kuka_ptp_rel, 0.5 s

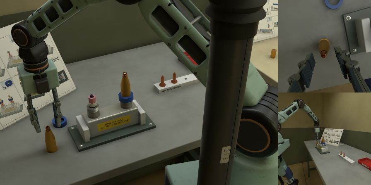R joints -44 45 5 81 -4 55 37, 424 425 106, -1 0 -100, 22 -97 0, 46. Torso joints 405. Base. Camera -476 335 775, 82 -17 -55, -21 -98 -2

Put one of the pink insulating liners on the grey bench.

PTP_REL {A1 6.74, A2 -10.74, A3 0.02, A4 4.83, A5 1.01, A6 5.92, A7 -6.94}
GRIP(37.8)
